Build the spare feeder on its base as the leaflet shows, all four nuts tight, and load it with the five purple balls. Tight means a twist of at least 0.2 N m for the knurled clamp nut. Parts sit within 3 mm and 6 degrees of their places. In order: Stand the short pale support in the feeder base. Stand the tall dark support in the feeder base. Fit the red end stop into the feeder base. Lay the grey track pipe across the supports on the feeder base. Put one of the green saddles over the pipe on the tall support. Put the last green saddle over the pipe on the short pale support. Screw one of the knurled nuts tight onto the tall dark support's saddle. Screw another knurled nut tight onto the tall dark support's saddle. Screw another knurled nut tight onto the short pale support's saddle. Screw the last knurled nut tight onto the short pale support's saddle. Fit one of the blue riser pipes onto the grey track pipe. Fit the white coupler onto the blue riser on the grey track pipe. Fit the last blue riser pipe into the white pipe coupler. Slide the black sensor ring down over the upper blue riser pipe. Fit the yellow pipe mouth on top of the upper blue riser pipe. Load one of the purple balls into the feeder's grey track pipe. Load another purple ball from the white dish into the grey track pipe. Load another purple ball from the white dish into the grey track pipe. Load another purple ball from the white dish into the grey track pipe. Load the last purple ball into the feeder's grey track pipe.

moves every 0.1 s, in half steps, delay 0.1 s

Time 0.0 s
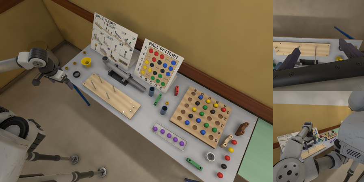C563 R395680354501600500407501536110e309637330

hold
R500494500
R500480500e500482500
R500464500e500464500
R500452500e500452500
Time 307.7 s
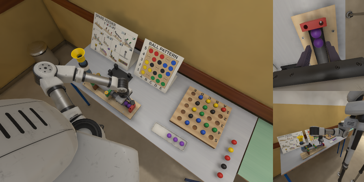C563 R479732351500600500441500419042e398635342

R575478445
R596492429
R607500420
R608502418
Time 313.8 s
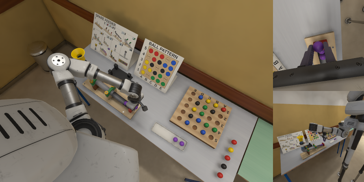C563 R491724342500600500441500420028e405631346

R412520567e423510446
R428530554e448518462
R457538532
R481540516
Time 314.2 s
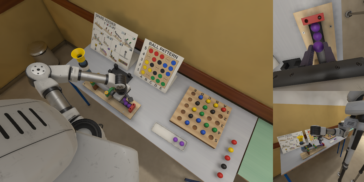C563 R474729355500600500441500419028e393634337

R497534503
R500526500500500500514
R501514498
R500506500
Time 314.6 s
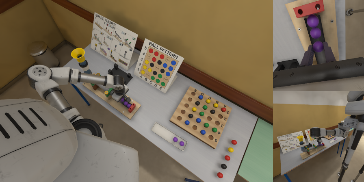C563 R473735356500600500441500419028e393637339

hold
hold
hold
hold
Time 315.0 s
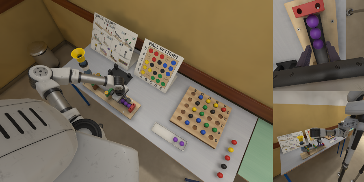C563 R473736356500600500441500419042e393637339

hold
R500482500
R503466497500500500504
R516458487
R536462473
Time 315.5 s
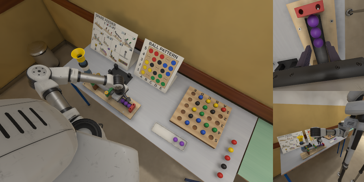C563 R473731355500600500441500419042e393634338

R564478455
R586496439
R597506428
R600508425
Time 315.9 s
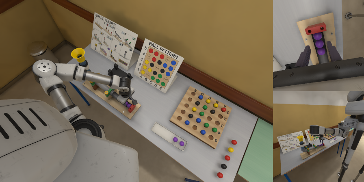C563 R488727345500600500441500419046e407634348

R600508425
R599508426
R599508426
R599508426
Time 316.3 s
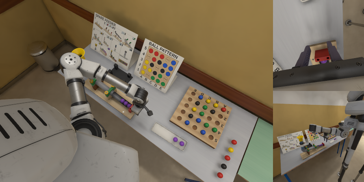C563 R509729329500600500441500419046e433640360

R599510426
R599510426
R599510426
R600508425
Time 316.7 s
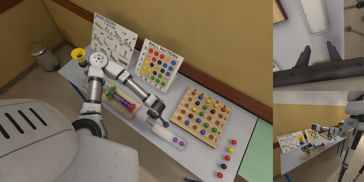C563 R530731314500600500441500419046e463646362

R599508426
R596508429
R585508436501500498500
R572506446
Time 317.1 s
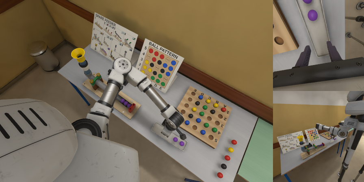C563 R551733298500600500441500419046e489650356

R551504462
R532504477
R516502490
hold
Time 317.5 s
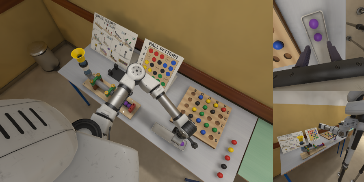C563 R560734291500600500441500419046e498652351

hold
hold
R500514500
R501532498
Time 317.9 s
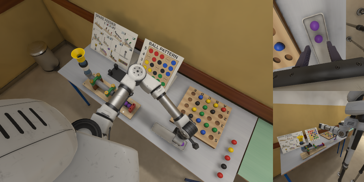C563 R561734291500600500441500419046e498652351

R501548498
R501552498
R501546498
R500532500
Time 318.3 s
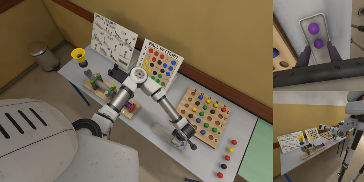C563 R561745291500600500441500419046e499658350

R500516500
hold
hold
R498500499500500500460
R500500500500500500460
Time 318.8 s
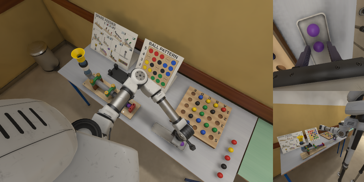C563 R561747291500600500441500419046e500659350

R500500500500500500460
R500500500500500500462
hold
hold
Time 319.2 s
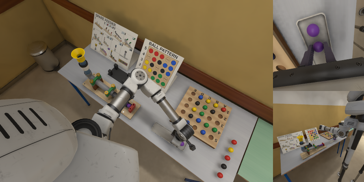C563 R561747291500600500441500419028e500659350

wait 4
R499482502
R493462505
R469446524
R441442545
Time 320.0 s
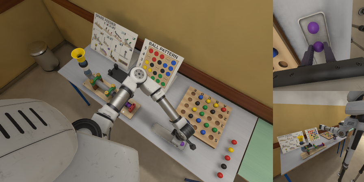C563 R560742291500600500441501419028e499657351

R419448562
R405458572e380464543
R398466574e367470537
R397468575
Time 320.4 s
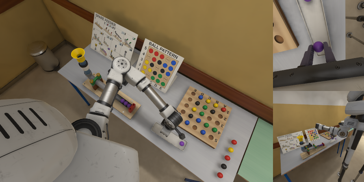C563 R539731307501600500441501419028e472647361

R396470577
R397476578
R396480577
R396484577499500502500
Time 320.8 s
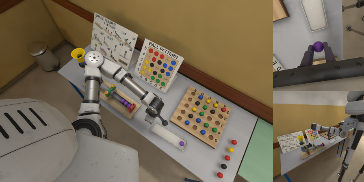C563 R520726321501600500441501419028e448641362

R396486580
R396490580
R396496577
R395500579e381488431
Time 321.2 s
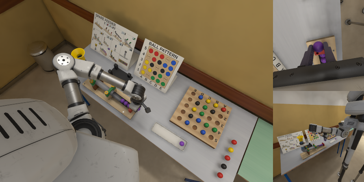C563 R495723339501600500441500420028e411634350

R396504580e395496429
R397508578
R408516569
R423526558
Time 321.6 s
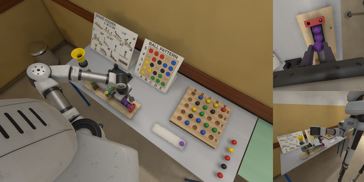C563 R474725355500600500441500419028e391634336

R451536537
R477540518
R495536506
R500528500500500500514
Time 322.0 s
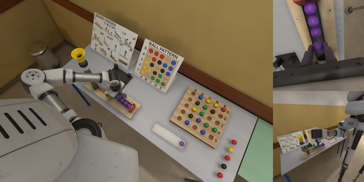C563 R467732360500600500441500419028e388636333

R501516498
hold
R500500500
hold
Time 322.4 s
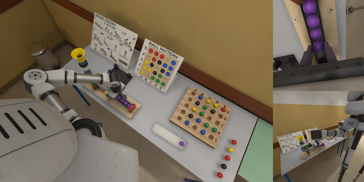C563 R467734360500600500441500419040e388639335

hold
hold
hold
R500482500
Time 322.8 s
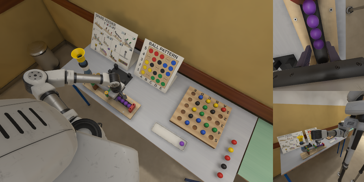C563 R467734360500600500441500419042e388639334

R503464497500500500504
R520458486
R541464470
R568480450
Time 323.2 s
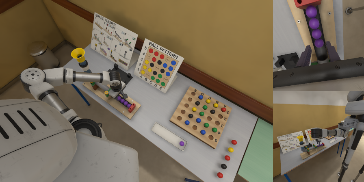C563 R471727357500600500441500419045e390634335

R591496433
R603506425
R604508423
R604510423
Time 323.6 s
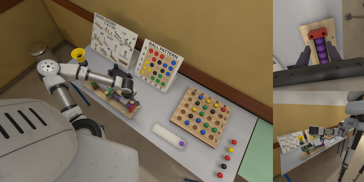C563 R491727342500600500441500419046e407637349

R603510422
R603508422500500500500
R603508425
R603508425
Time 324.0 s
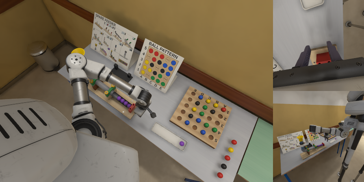C563 R513729326499600500441500419046e435642361

R604510423
R604510423
R604510423
R604508423
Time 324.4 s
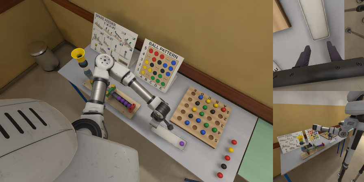C563 R536731310499600500441500419046e466648362

R603508425
R603508425
R602510426e617528452
R591510433e599524450
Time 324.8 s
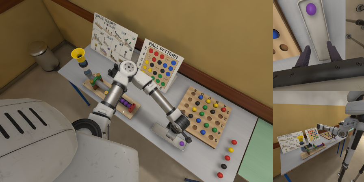C563 R557733294499600500441499419046e493653354

R576508444501500498500
R555504460
R536502476
R517500489
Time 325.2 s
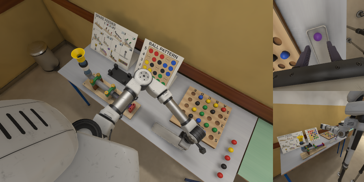C563 R570734285499600500441500419046e507656346

R507500498
hold
hold
R497514500
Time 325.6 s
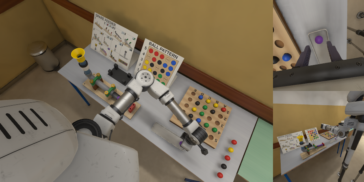C563 R571734284500600500441500419046e507656345

R497530500
R499548502
R500554500
R500546500
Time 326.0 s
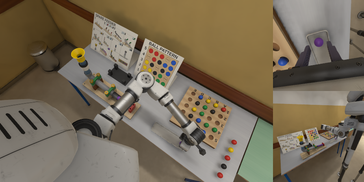C563 R571743284500600500441500419046e508660345

R500530500
R500516500
hold
hold
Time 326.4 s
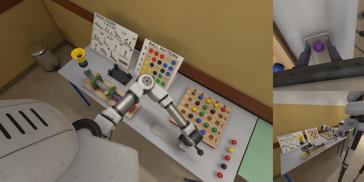C563 R571747284500600500441500419046e508662344

R500500500500500500460
R500500500500500500460
R500500500500500500460
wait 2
R500500500500500500468
hold
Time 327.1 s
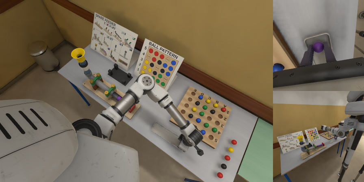C563 R571747284500600500441500419028e508662344

hold
R499482502
R493464505
R472450521
R448448540
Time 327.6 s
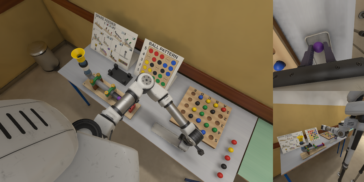C563 R569742285500600500441500419028e505659347

R425452557
R411460566
R403468572499500502500e381472554
R400472572e376474545
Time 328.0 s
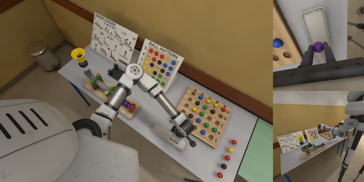C563 R556734295501600500441501419028e491653355

R401474574e371474535
R403476572
R401476574
R401480574
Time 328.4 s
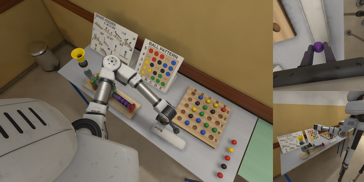C563 R532727312500600500441500419028e456645363

R401482574
R400486572
R400488575
R400492575e363482452
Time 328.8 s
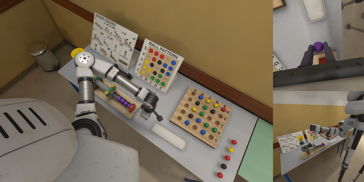C563 R514724326500600500441500419028e434640360

R400494572e370486443
R400496572e380486435
R400498575
R400502575
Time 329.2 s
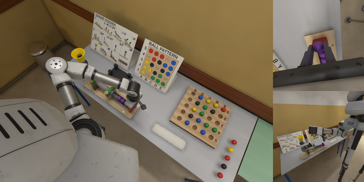C563 R489722343500600500441500420028e401636344

R401504574
R404508573
R415518564
R431528551
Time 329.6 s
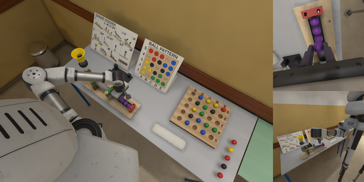C563 R471723357500600500441500419028e389635334

R457534532
R483536514
R497534503
R500526500500500500514
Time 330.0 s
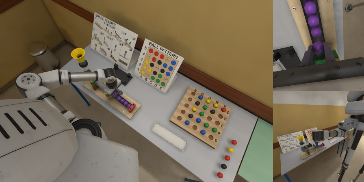C563 R461731364500600500441500419028e384640330

R500514500
hold
hold
hold
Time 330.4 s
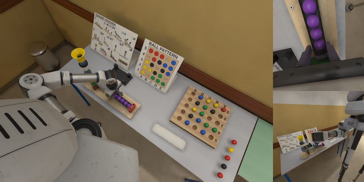C563 R461734365500600500441500419042e384641330

hold
hold
R500484500
R500460500500500500540
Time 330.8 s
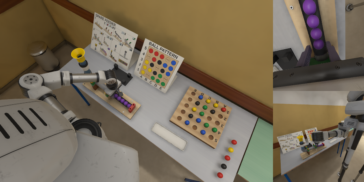C563 R461733364500600500441500419042e384640330

R500428497500500500540e493464481
R502402491500500500540
R505386481500500500540
R509384471500500500540
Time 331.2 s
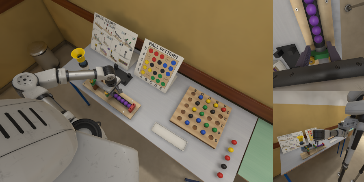C563 R461717363500600500441500419059e383630325

R510400464500500500540e488480471
R510418464499500502529e487500481
R508444472
R507464480
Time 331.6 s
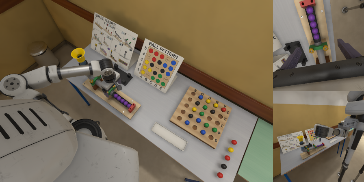C563 R463697356500600500441500420110e381626320

R505484488
hold
R500500500
hold
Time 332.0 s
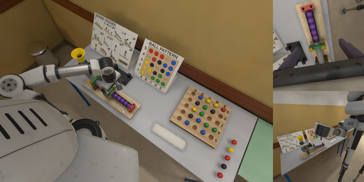C563 R464694354500600500441500420110e381625320

hold
hold
hold
hold
